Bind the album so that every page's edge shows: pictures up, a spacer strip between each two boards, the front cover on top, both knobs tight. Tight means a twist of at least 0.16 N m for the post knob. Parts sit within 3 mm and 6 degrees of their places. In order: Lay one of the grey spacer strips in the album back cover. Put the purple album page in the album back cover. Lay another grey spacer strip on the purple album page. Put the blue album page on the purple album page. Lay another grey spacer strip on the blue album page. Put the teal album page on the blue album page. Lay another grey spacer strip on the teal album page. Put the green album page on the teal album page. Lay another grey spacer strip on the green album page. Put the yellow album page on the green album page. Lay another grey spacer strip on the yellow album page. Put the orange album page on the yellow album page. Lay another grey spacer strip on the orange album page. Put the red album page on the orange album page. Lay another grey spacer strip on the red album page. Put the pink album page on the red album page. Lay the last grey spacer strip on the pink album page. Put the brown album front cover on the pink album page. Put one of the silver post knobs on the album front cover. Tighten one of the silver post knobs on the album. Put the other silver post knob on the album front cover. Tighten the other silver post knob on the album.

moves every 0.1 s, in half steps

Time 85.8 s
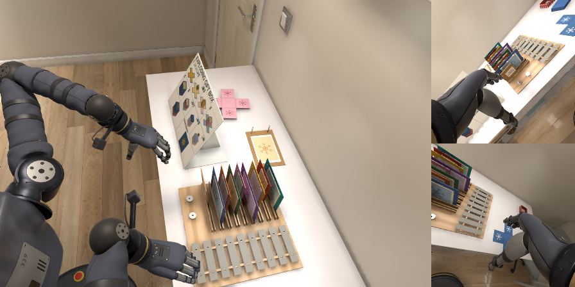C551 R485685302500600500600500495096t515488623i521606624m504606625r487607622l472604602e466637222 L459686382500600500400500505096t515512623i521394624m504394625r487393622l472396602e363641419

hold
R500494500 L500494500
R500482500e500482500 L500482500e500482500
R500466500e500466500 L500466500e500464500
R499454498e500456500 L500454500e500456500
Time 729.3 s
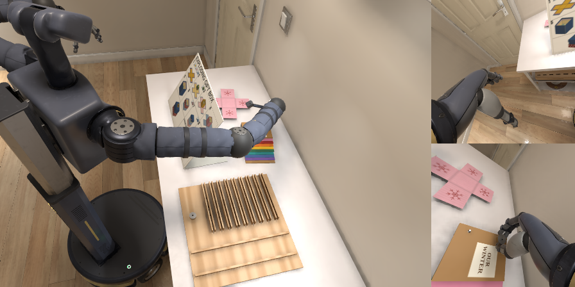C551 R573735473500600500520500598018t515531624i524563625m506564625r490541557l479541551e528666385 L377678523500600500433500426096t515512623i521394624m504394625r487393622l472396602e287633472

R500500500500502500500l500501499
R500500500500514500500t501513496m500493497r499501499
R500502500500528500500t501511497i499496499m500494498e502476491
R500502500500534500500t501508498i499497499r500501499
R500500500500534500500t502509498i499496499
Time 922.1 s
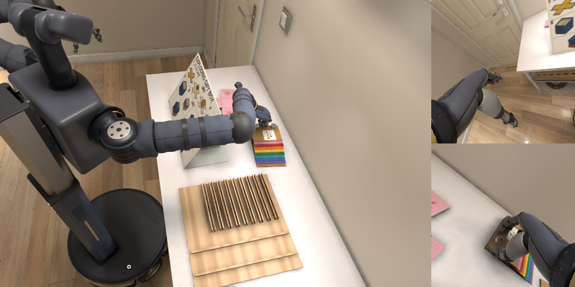C551 R564734468500600500597500526041t515519625i524574626m507575625r490540566l479539560e528653388 L377678523500600500433500426096t515512623i521394624m504394625r487393622l472396602e287634472

R500500500500462500500e503494474
R500500500500462500500
R500500500502462501500
R500500500502462501500
R500500500500462500500
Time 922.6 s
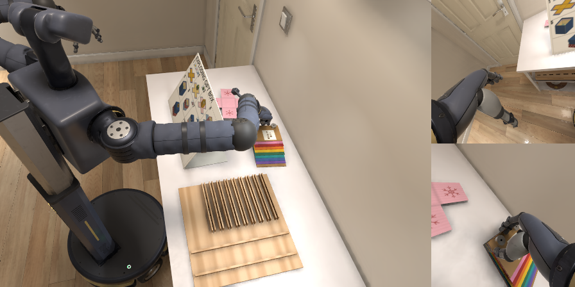C551 R564734468500600500581500558041t515519625i524574626m507575625r490540566l479539560e529653381 L377678523500600500433500426096t515512623i521394624m504394625r487393622l472396602e287634472

R499500498500462500500
R500500500500462500500e500496485
R500500500500462500500
R500498500500462500500
R499500498500462500500
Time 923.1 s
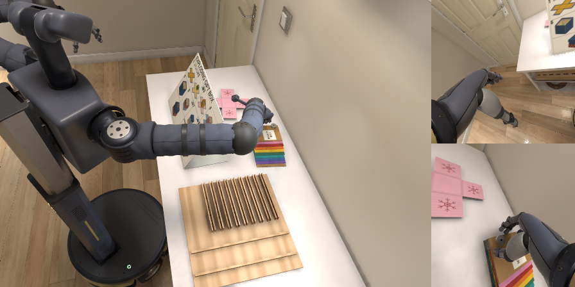C551 R564734468500600500556500583041t515519625i524574626m507575625r490540566l479539560e529653377 L377678523500600500433500426096t515512623i521394624m504394625r487393622l472396602e287633472

R499500498500460500500
R499500498500460500500
R500500500500460500500
R499500498500460500500
R499500498500460500500
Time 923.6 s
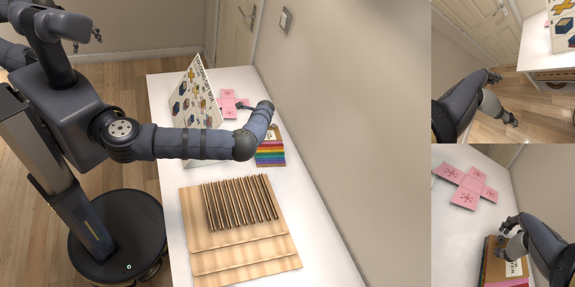C551 R563734468500600500523500597041t515519625i524574626m507575625r490540566l479539560e529659376 L377678523500600500433500426096t515512623i521394624m504394625r487393622l472396602e287633472

R500500500502462499500
R498500501500462500500
R500500500500460500500
R500500500500460500500
R498500501500462500500e498512530
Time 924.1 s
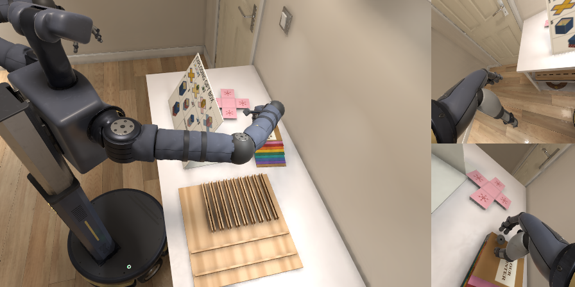C551 R563734467500600500488500599041t515519625i524574626m507575625r490540566l479539560e529666379 L377678523500600500433500426096t515512623i521394624m504394625r487393622l472396602e287633472

R500500500500462500500
R500498500500460500500
R499500498500460500500
R500502500500462500500
R500502500500462500500
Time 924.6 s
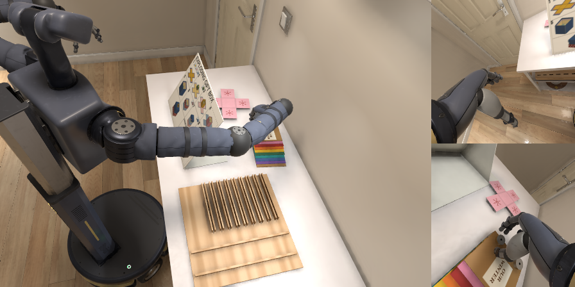C551 R563734467500600501454499589041t515519625i524574626m507575625r490540566l479539560e527669390 L377678523500600500433500426096t515512623i521394624m504394625r487393622l472396602e287633472

R500500500500464500500
R499498498500478500500
hold
R499500498
R500500500
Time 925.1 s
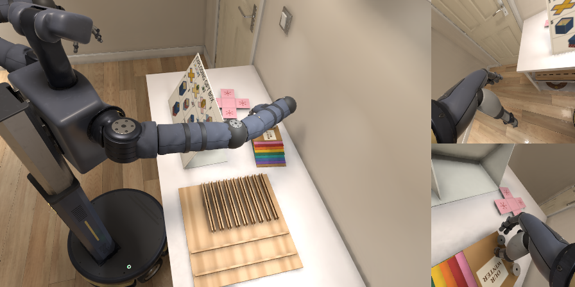C551 R563734467500600501439499579041t515519625i524574626m507575625r490540566l479539560e526670397 L377678523500600500433500426096t515512623i521394624m504394625r487393622l472396602e287633472

hold
hold
Rt500505500i500495500m500496500
Rt500506500i500494500m500495500
Ri500494500m500495500
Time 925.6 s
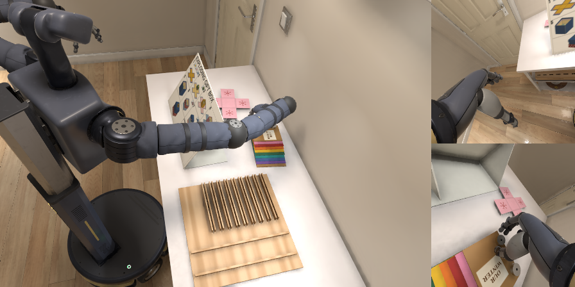C551 R563734467500600501439499580033t515523625i524571626m507571625r490540566l479539560e526670397 L377678523500600500433500426096t515512623i521394624m504394625r487393622l472396602e287633472

Rt500505500i500494500m500495500
Rt500505500i500494500m500495500
Rt500505500i500494500m500495500
Rt500502500i500494500m500495500
Rt500500499i500494500m500495500
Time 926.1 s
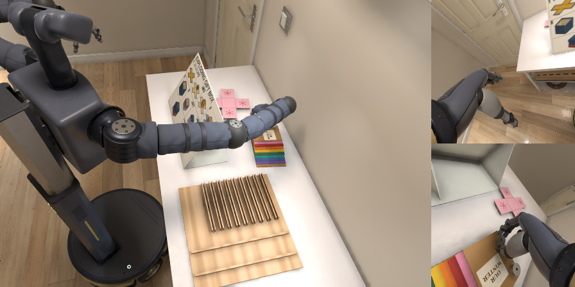C551 R563734467500600501439499580021t515528625i524562626m507564626r490540566l479539560e526670397 L377678523500600500433500426096t515512623i521394624m504394625r487393622l472396602e287633472

R500500500500502500500t500502499i500498499m500499499
R500500500498514501500t501508498i499497498m500498498r500500499l500500499
R501500498498530501500t501514497i499496498m499497498r500500497l500500497
R502498499500538500500t502516496i499494498m499495498l501500497e513484444
R500498500502540499500r500500497
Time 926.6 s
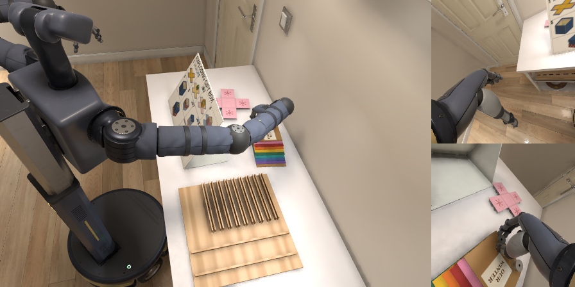C551 R563734467500600500455500589018t514530624i524561625m506564625r490540563l479539557e528669390 L377678523500600500433500426096t515512623i521394624m504394625r487393622l472396602e287634472

R500498500502538499500t502513497i498493498m500494498r500500497l501501497
R499500502500538500500
R501500502500538500500t502508498i499495499m500495499r500500497l500500498
R500500500500538500500r500501497l500500498
R499500498500540500500t503509498l500500498
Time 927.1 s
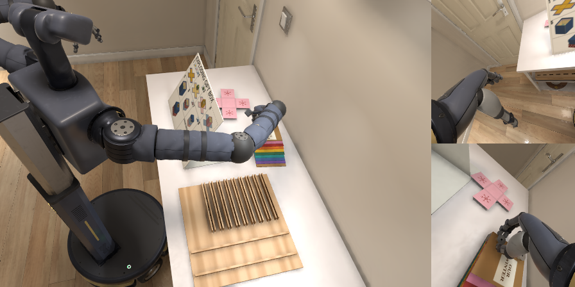C551 R563734468500600500489500599018t514529624i524561626m506564625r490540559l479539554e529665379 L377678523500600500433500426096t515512623i521394624m504394625r487393622l472396602e287634472

R499500498500540500500r500501498l500501498e501472477
R500500500500538500500t503511497i498495498m500495498r500501498
R500500500500538500500t503512497i498494498m500494498l500501499
R500500500500540500500r500501499l500501499
R500500500500540500500t502512497r500501499
